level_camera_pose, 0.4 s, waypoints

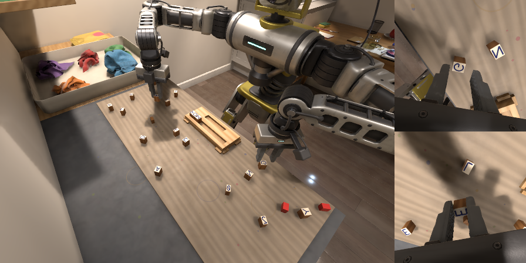R -153 423 594, 0 100 0, 97 0 -23, 19. L 217 446 313, 0 100 0, -100 0 2, 32. Base. Camera 513, 1 73 68, 100 -2 0
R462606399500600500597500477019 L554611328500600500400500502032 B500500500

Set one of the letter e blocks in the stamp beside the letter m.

R472604393500600499575500434000 L554611328499600500400499501031
